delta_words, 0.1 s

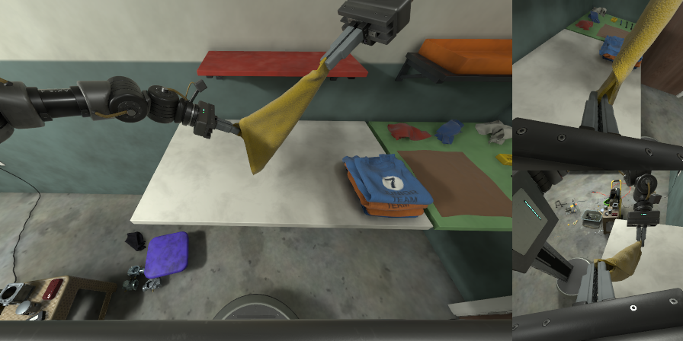R 145 126 401, -68 65 -33, -45 -1 89, 4. L -66 345 476, 87 48 15, 16 1 -99, 3. Base. Head 0 49. Camera 1389, 0 75 66, 100 0 0

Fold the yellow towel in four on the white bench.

R right 9 down 25 near 7 tipaway 2 ccw 5 tipright 5 close 2 L left 22 up 9 away 2 tipnear 1 cw 4 tipleft 7 close 3
